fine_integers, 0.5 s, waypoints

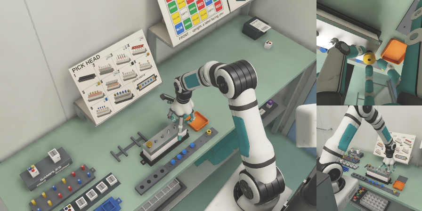R 530 -197 129, 0 0 -100, -62 -78 0, 36, tips 0 -26 146, 109 -35 133, 15 21 146, -15 21 146, -109 -35 133. Camera -5 597 1409, 41 -48 -78, -76 -65 0
53033,-19741,12919,29660,-10317,18,3559,0,-2567,14604,10886,-3525,13287,1492,2120,14621,-1525,2081,14630,-10914,-3523,13264

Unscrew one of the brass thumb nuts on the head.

53093,-19721,12943,20612,-23700,-39,2336,0,-1874,14607,11170,-3613,12991,1084,1576,14635,-1135,1493,14643,-11282,-3641,12888
